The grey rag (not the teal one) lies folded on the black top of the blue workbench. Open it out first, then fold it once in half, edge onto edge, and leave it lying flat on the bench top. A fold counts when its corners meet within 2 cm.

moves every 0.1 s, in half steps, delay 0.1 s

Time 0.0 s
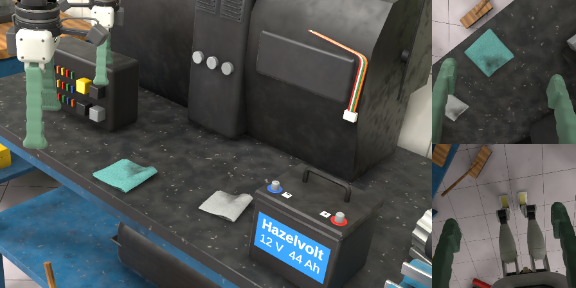C528 R443614464500600500509500400124e434533392 L446638585500600500491500600124e376540594

hold
L504490483
L512472454
L516460437
L517458432
L513470450
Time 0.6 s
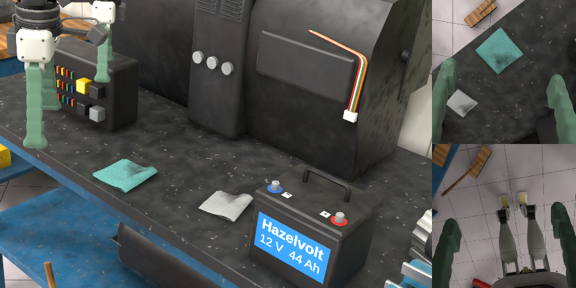C528 R443614464500600500509500400124e434533392 L449631575500600500491500600124e378536590

L506488480
hold
hold
hold
hold
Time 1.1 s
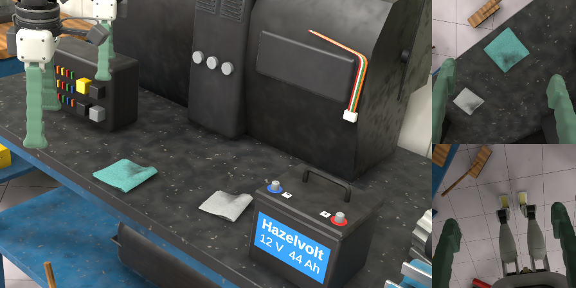C528 R443614464500600500509500400124e434533392 L450629571500600500491500600124e380533587

hold
L500498502
L499498506500502498500
L498498509
L496496509500502498500
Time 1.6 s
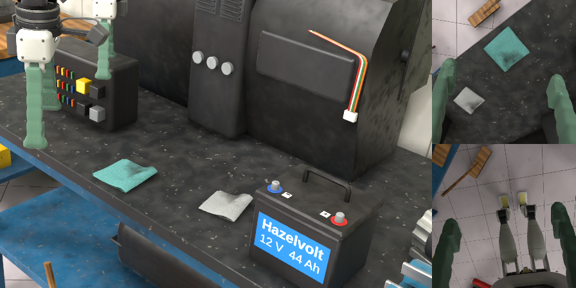C528 R443614464500600500509500400124e434533392 L450628571501600500492500600124e379533587

L496494511499504496500
L495494513499504496500
L495496515499504496500e482496504
L495494515499506496500e480494503
L493494516501506496500e477500507
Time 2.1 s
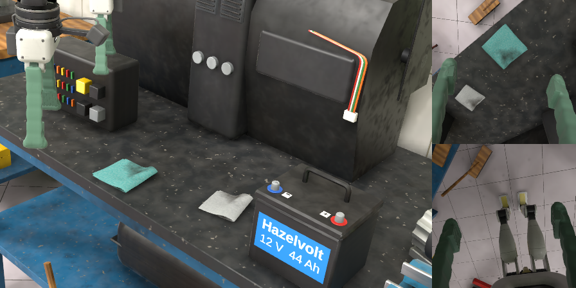C528 R443614464500600500509500400124e434533392 L449627575504600499496501600124e375533589

L492494518501506494500e474504510
L492494520499506494500e472502511
L493494522499508494500e472504511
L491494523498508492500e468506513
L490494521498508492500e466508514
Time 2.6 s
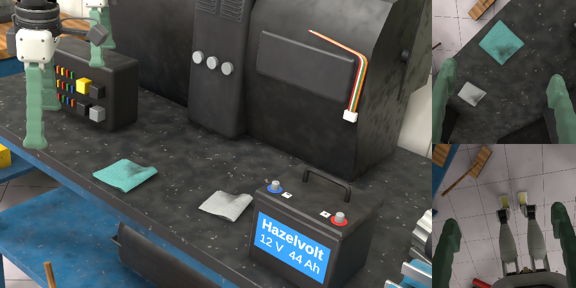C528 R443614464500600500509500400124e434533392 L447625580510600497502502600124e368534592

L490494521500510492500e468508513
L490498521500510492500e466510514
L490498521498512492500e464510512
L490500521498512490500e464514514
L490500519500512490500e463518517
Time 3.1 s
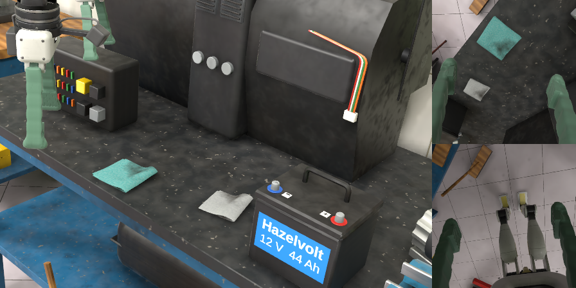C528 R443615464500600500509500400124e434533392 L444624586517598494513503599124e358537596

L490500517500514490500e463520517
L491502514498514490500e464522514
L493504514497516488500e464524514
L494506512499516488500e465526516
L496506507499516488500e467528516
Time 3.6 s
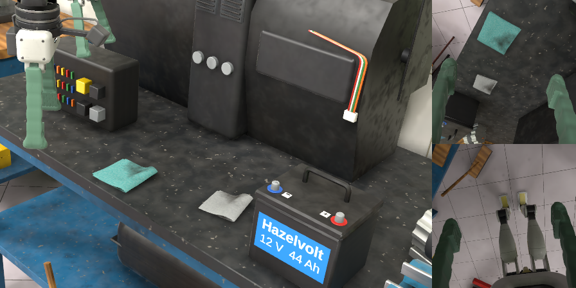C528 R443614464500600500509500400124e434533392 L442625590527596489527503596124e347543601

L495508505499518488500
L499510502499520486500
L501510498499520486500
L503512495501520485500e475534514
L504512493500522484500
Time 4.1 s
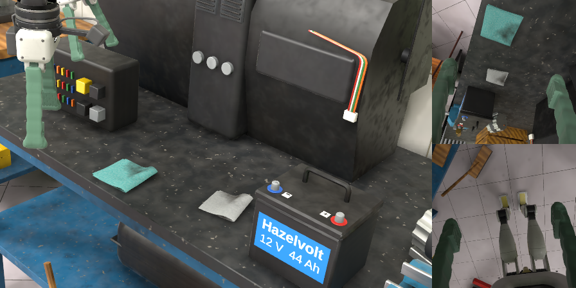C528 R443614464500600500509500400124e434533392 L441627591537591483544499590124e339553606

L507512488500524484500
L510512483500524484500
L513510478500524484500e487546515
L517510476502526481500e491550516
L518510471504526481500e495548513
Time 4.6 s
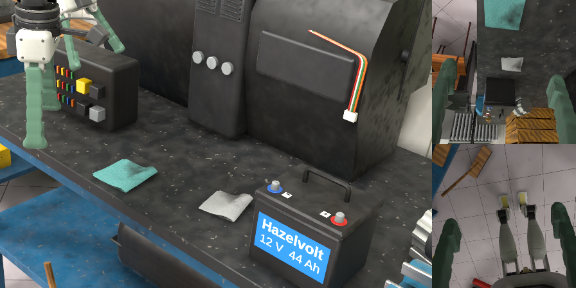C528 R443614464500600500509500400124e434533392 L444631586547584472565488575124e333567610

L521506466504526481500e499546513
L522504462503528479500e503548512
L526502461503528479500e509542510
L527502457505528478500e512540509
L526500453507528478500e514540509
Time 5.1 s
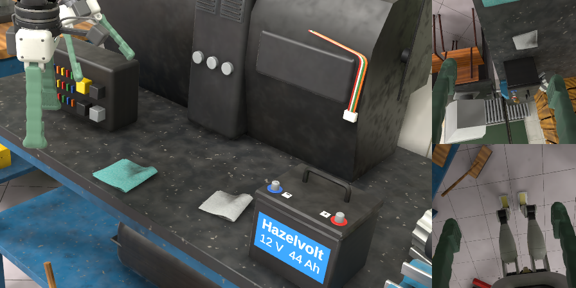C528 R443614464500600500509500400124e434533392 L450632577554576463577473557124e334577613

L527496449507530478500e519540510
L529492446507530476500e520536508
L528490444509530475500e524534507
L528488442509530475500e528528506
L527486440509530475500e532524505
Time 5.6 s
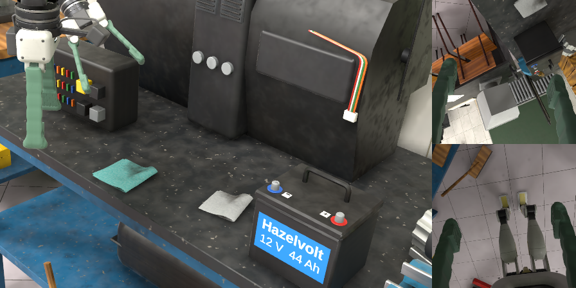C528 R443614464500600500509500400124e434533392 L458630562558567453582451531124e340587615

L525484439511528475500e533520503
L525486439511528475500
L525486439511526477500
L525490441512526479500e546516502
L528494444514524480500e549508499
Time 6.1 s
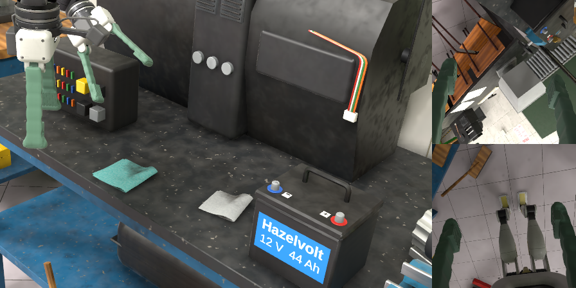C528 R443614464500600500509500400124e434533392 L465626545558559443573432503124e350594616

L529500448514522482500e553502498
L529506448515520486500e560502494
L532510452518518490500e568496491
L533518457519516492500e571492488
L534522461521516493500e572488483
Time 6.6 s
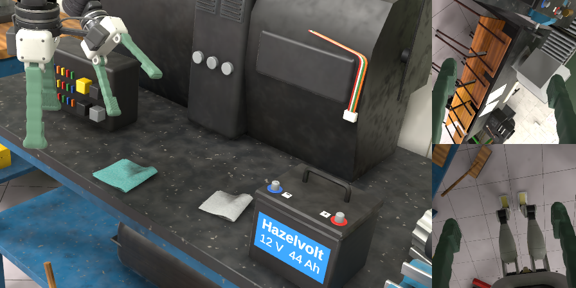C528 R443614464500600500509500400124e434533392 L473628530554560441561424478124e367595614

L535528465524514497500e573480479
L534528472526512496500e573476477
L532526478526510496500e562474475
L531524483526510498500e561470472
L528522489528510498500e557464470
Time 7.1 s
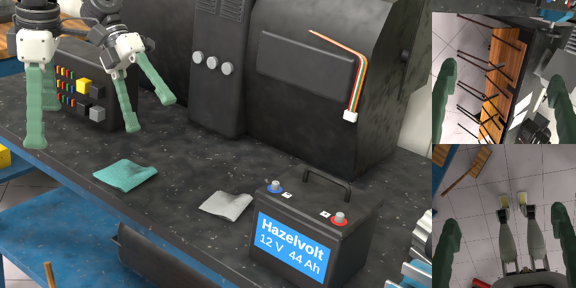C528 R443614464500600500509500400124e434533392 L483635522549571449554430453124e386589609

L527522494530508497500e554462469
L528516498530508495500e548460466
L527512502532508495500e545456465
L526508506532506495500e544456461
L525504513530506497500e536458467
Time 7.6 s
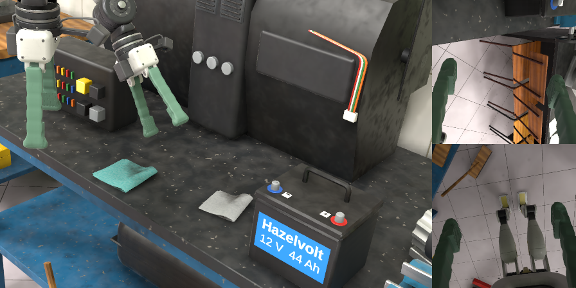C528 R443615464500600500509500400124e434533392 L491640521548581467546445431124e400579600

L524500515530506495500e531458466
L523498519530504495500e529458465
L523492519528504496500e526458463
L523490521528504496500e522458464
L521488522528504496500e519462467
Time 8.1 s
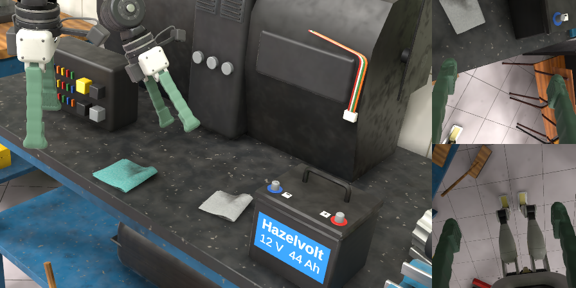C528 R443615464500600500509500400124e434533392 L498639527551586489539466415124e410565588

L520484524525502494500e516466470
L518484525523502495500e512466471
L516482523523502495500e510466471
L515482521521502495500e510472473
L515480519519502496500e507472476
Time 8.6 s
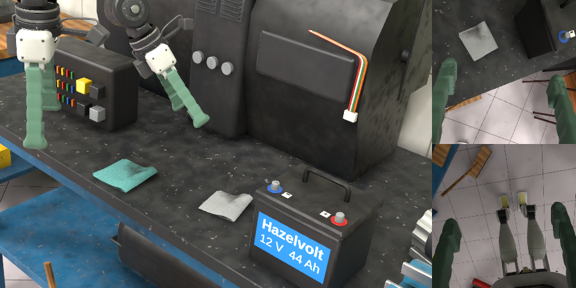C528 R443614464500600500509500400124e434533392 L502635533554584505536483408124e412558582

L513482520518500498500e507474476
L510482518516500498500e505478478
L510484516514500497500e502480483
L509484514512500497500
L507486511510500498500
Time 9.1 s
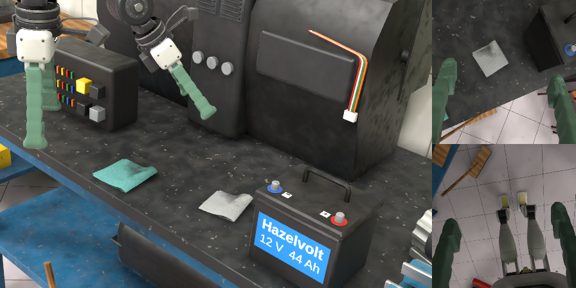C528 R443614464500600500509500400124e434533392 L506630538557581517535496406124e414551576

L504490509508500498500
L503494505
L503496503502500500500
hold
hold
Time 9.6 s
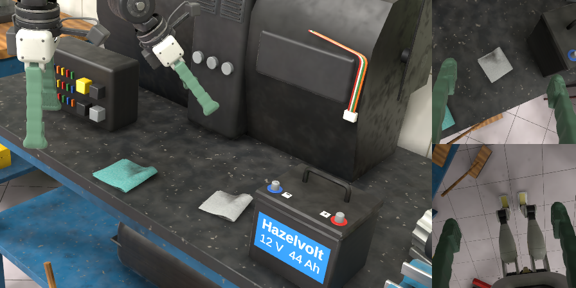C528 R443614464500600500509500400124e434533392 L507628540557579521535500406124e414549574

hold
R500508500e502508500 L500508498e505516503
R500520500e506520501 L500522498e513546511
R502534500500500502500e508532500 L500538502e519574518
R502544501e510540500 L503548503e521584518
R500550502e511544502 L500552502e520584514
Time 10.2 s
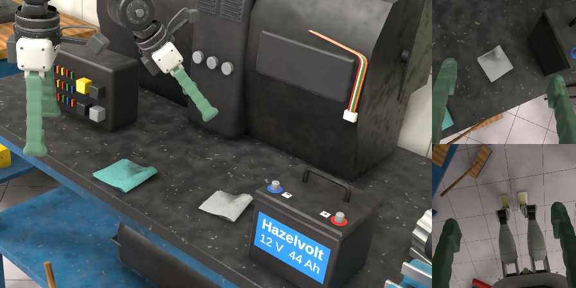C528 R443619464500600500509500400124e436537392 L507632539557579521535500406124e417559576

R500544500e508542500 L500546500e517574510
R500540498e508540500 L500540500e512558506
R500536500e506538501 L500536500e507544503
R500536500e506538501 L500536498e504538501
R500538500e506538501 L500538500e504536501
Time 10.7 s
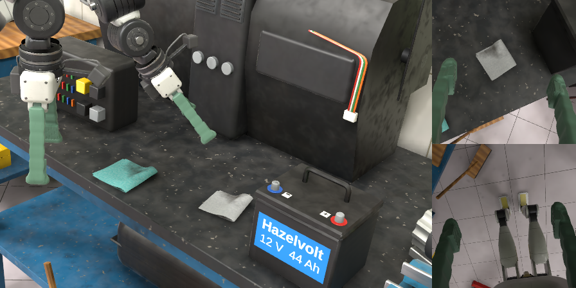C528 R443631464500600500509500400124e438549392 L507645540557579521535500406124e420577579

R500538500e506538501 L500536500e504534501
R500538500e506538501 L500538500e504534501
R500540500e506538501 L500538500e504536501
R500538500e506538501 L500538500e504536501
R500534500e504536501 L500534500e502532501
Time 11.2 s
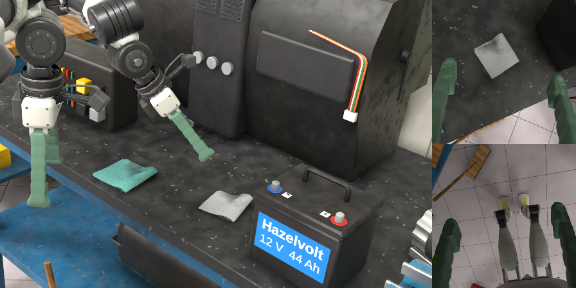C528 R443642464500600500509500400124e440560391 L507656539557579521535500406124e421587580

R500526500500500498500e500530502 L500522500e500528502
L500508500
hold
hold
hold
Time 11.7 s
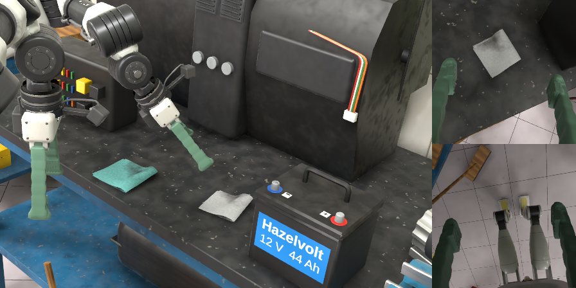C528 R443647464501600500509500400124e440566392 L507660539558579521535500406124e422593580

hold
R500502500 L520522514499504506492e498498500
L537540528496508511484e496496501
L545546535495508513500e502508501
L547544534495508513476e510520500
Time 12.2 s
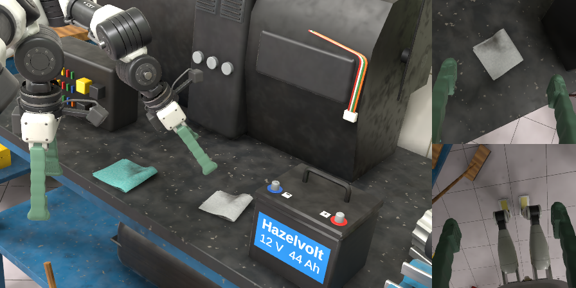C528 R443648464501600500509500400124e441566392 L511665542554582519532500405124e422592580

L547546534495508513500
L542542531496508511500
L525526519497504507500
L508508506
hold
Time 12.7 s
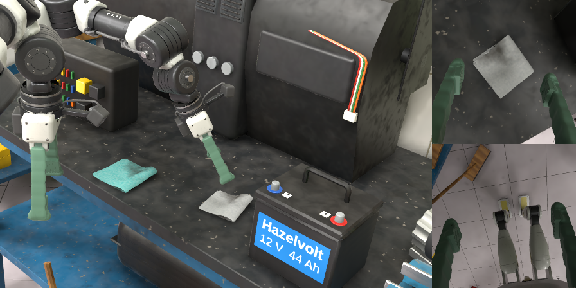C528 R443648464500600500509500400124e441566392 L522676551545588512526500403100e426598578

hold
hold
hold
L506520509499500506481
L512536518496500511462
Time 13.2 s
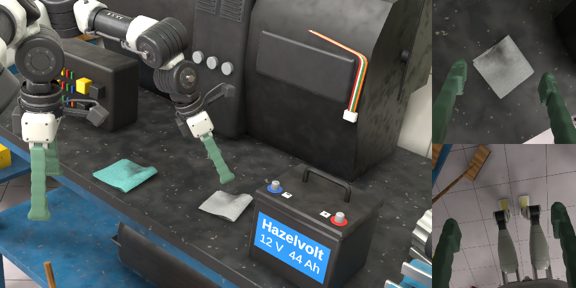C528 R443648464500600500509500400124e441566392 L522676551546588512526500403100e426598578

L515544521497500513500
L515544521497500513460
L515542519496500511461
L512544518496500511468
L510546516498500509500
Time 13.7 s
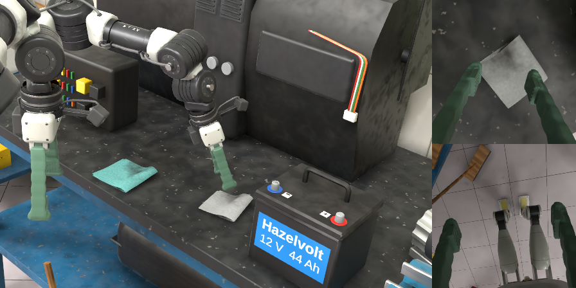C528 R443648464500600500509500400124e441566392 L526687556535593509526500403054e432603573

L509544510499500506500
L505526505
hold
hold
hold
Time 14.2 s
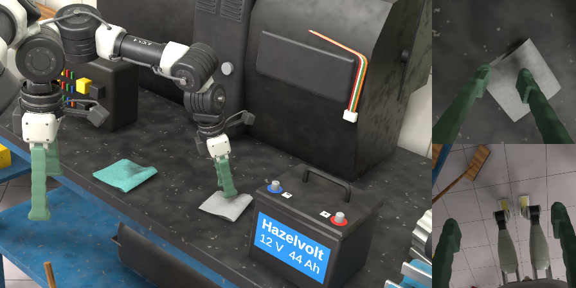C528 R443648464500600500509500400124e441566392 L528695558530595508526500403036e435608569

hold
L500504502
L500508500
L500510500
L500508500
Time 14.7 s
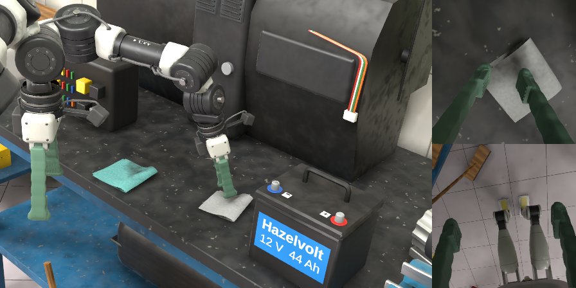C528 R443648464500600500509500400124e441566392 L527696558530595508526500403036e435609569

L500508500
L500510500
L500508500
L500508500
L500508500
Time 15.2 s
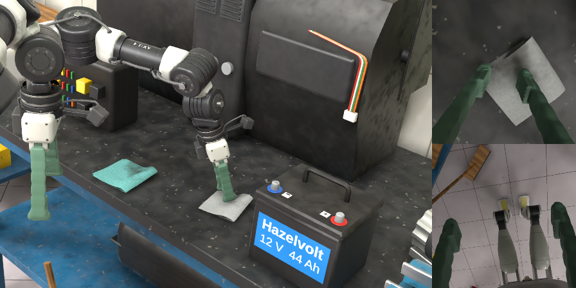C528 R443648464500600500509500400124e441566392 L527699558530595508526500403036e435610570

L500508500
L500508500
L500510500
L500510500
L500500500
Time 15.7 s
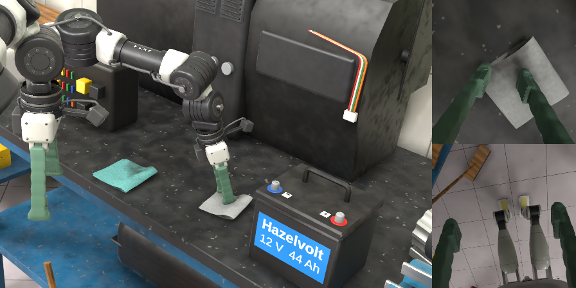C528 R443648464500600500509500400124e441566392 L527700558530595508526500403036e436611570

hold
hold
hold
hold
hold
L500506500
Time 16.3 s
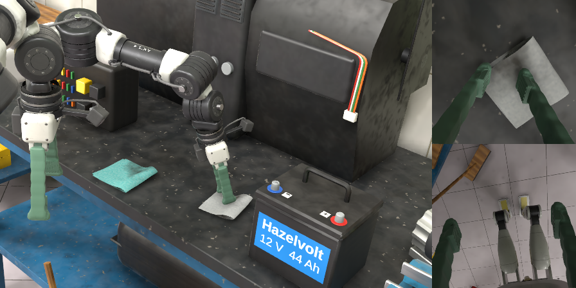C528 R443648464500600500509500400124e441566392 L527700558530595508526500403036e436611570

L500508500
L498508500
hold
L500508500
hold
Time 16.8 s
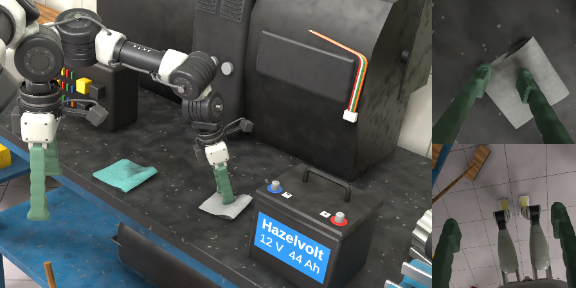C528 R443648464501600500509500400124e441566392 L527700558530595508526500403036e435611570

hold
hold
L500510500
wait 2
L500510500498500500490
L500510500498500500490
L500510500500500502490
L500508500500500502490
L500508500500500500490
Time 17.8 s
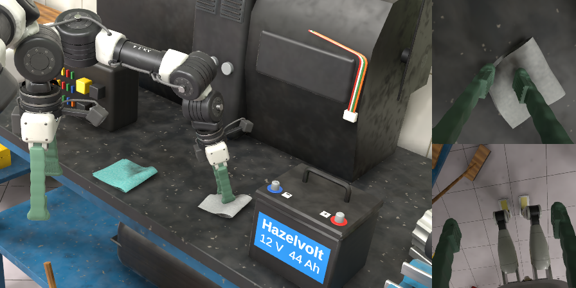C528 R443648464501600500509500400124e441566392 L527700558530595508526500403026e436611570

L499508502500500500490
L499506502500500500492
L500506500500500500495
hold
hold
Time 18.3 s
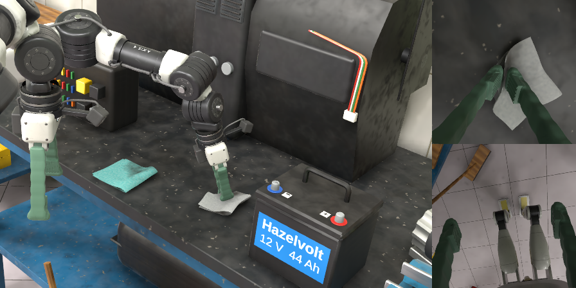C528 R443648464500600500509500400124e441566392 L527701558530595508526500404002e435612570

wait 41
L500506500
hold
hold
L500470500
L500434500
L499422496502506500500
L495432495504516501500
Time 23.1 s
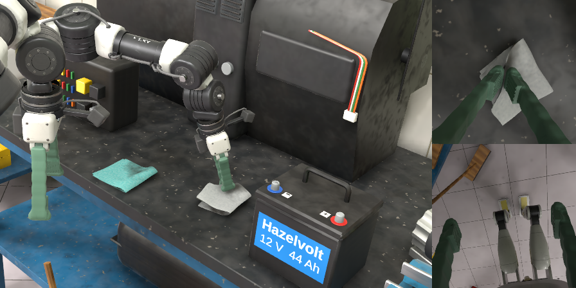C528 R443648464500600500509500400124e441566392 L527692558530595508526500403002e435608570

L493442496505524503500
L492452494507532504500
L490458492507536503500
L490460492507536503500
L490458492507534503500
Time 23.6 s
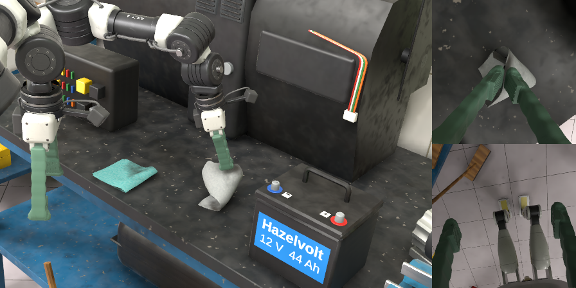C528 R443648464500600500509500400124e441566392 L525677557530595505498506400002e432599570

L490460490507534504500
L490460492509536504500
L490460492509536502500
L488460493507536503500e488464493
L488460493507536503500e490466490
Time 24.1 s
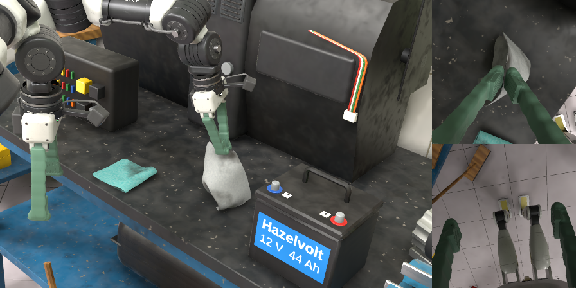C528 R443648464500600500509500400124e441566392 L522666554529596502464513407002e430591569

L487462489507534504500
L484466483507534504500
L478470474506528501500
L467476464506518501500
L456484453504508499500
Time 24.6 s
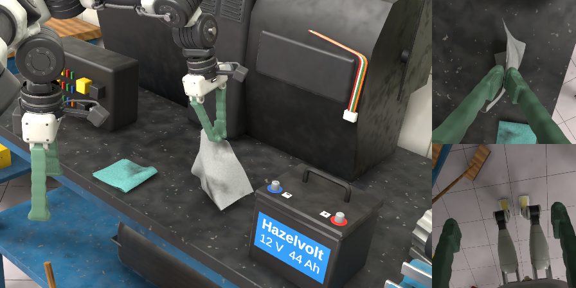C528 R443648464500600500509500400124e441566392 L517657549528596500438518423002e426583567

L450490442503502497500
L446494436503500497500
L445494433
L443496433502500500500
L443498433504500499500e487470489
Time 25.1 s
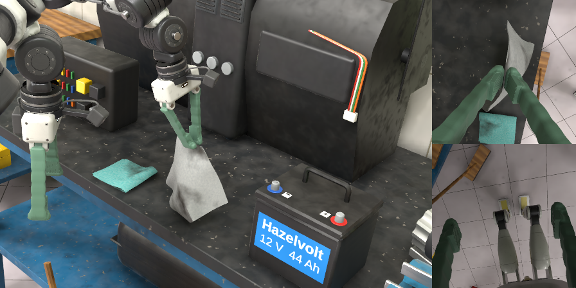C528 R443648464500600500509500400124e441566392 L503654532530595503437522425002e421579571

L447504438503500497500e485462481
L452514443e494478483
L458534450500500500500
L466550459
L474568467
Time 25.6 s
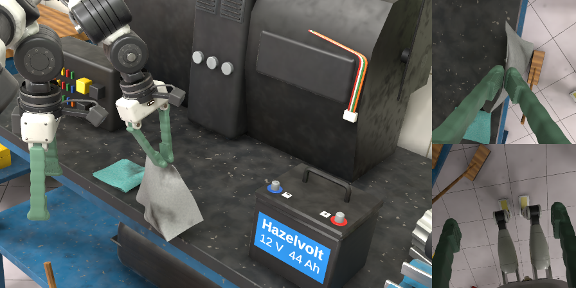C528 R443648464500600500509500400124e441566392 L489659517533594506438526426002e419574568

L477572472
L486546483
hold
hold
hold
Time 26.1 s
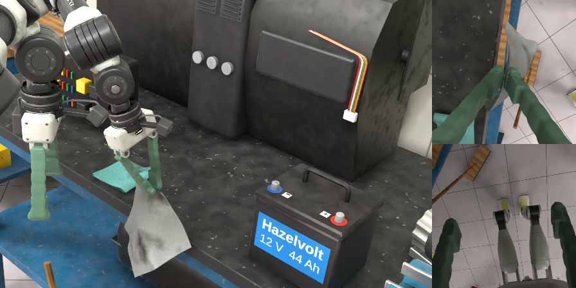C528 R443648464500600500509500400124e441566392 L485671512532595506438526426002e424579567

L503532503
L508564508e517528502
L511574514
L515566519
L520558526
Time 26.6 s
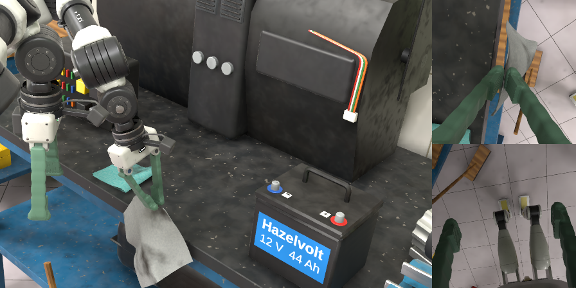C528 R443648464500600500509500400124e441566392 L487683514532595506438525426002e427584567

L528548534
L537536545501500498500
L542526550503500497500
L546516555505500497500
L548510557505500495500
